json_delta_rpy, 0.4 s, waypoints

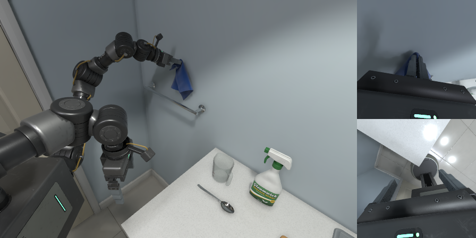R 379 77 1175, 0 0 -100, 0 -100 0, 110. L 525 677 1362, 81 47 -35, 50 -87 1, 4. Camera 532 -240 1618, 0 83 -56, 100 1 2

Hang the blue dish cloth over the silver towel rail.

{"right": {"position": {"x": 0.9, "y": -0.6, "z": -0.3}}, "left": {"position": {"x": -7.1, "y": -9.1, "z": -146.7}, "rotation": {"roll": -4.5, "pitch": 7.5, "yaw": -0.1}, "grip": 0.00}}
